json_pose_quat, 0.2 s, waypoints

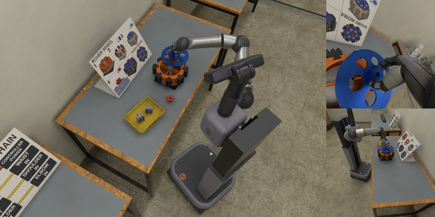R 558 -130 991, 0 0 -100, 90 -44 0, 36, tips 13 13 105, 19 62 106, 4 61 105, -8 36 47. Base. Camera -202 561 2104, 39 -31 -87, -61 -79 1
{"arm": {"position": [0.558, -0.130, 0.991], "rotation": [0.000, 0.850, 0.527, 0.001], "gripper": 0.036, "thumb": [0.013, 0.013, 0.105], "index": [0.019, 0.062, 0.106], "middle": [0.004, 0.061, 0.105], "ring": [-0.008, 0.036, 0.047]}, "base": [0.000, 0.000, 0.000]}

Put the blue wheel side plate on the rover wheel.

{"arm": {"position": [0.548, -0.092, 0.977], "rotation": [-0.001, 0.849, 0.528, 0.000], "gripper": 0.022, "thumb": [0.014, 0.043, 0.096], "index": [0.018, 0.047, 0.102], "middle": [0.005, 0.047, 0.101], "ring": [-0.008, 0.035, 0.048]}, "base": [0.000, 0.000, -0.001]}
